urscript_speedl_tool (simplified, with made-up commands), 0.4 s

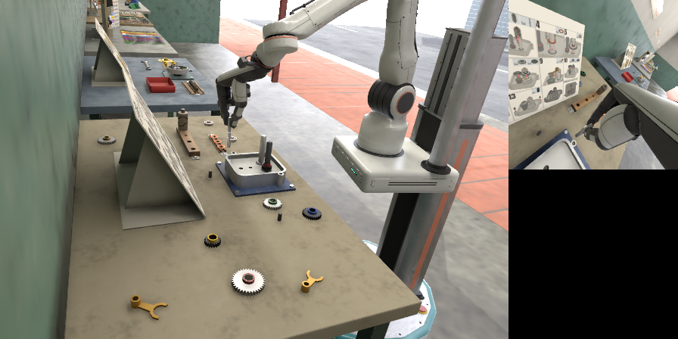R -37 385 1080, -2 100 0, -72 -2 69, 0, tips 21 52 176, 23 77 179, 9 64 89, -14 61 79, -31 59 72. Base. Camera 534, 4 45 89, 100 -9 0

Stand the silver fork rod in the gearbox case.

speedl(in_tool([0.009, -0.204, 0.006, 0.00, 0.00, 0.20]), a=5)
rq_move(254)
set_thumb([0.000, 0.000, 0.000])
set_index([0.000, 0.000, 0.000])
set_middle([0.000, 0.000, 0.000])
set_ring([0.000, 0.000, 0.000])
set_little([0.000, 0.000, 0.000])
set_base([0.000, 0.000, 0.000])
